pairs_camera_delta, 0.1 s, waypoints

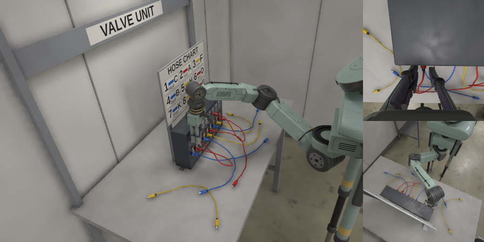R 75 78 1247, 6 82 56, 48 -52 71, 25. Base. Camera 934, -11 -83 -54

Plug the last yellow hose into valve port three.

position x=+13 y=-7 z=-31 rotation rx=+0.1 ry=+0.0 rz=+0.0 | base forward=+0 left=+0 turn_left=+0.0
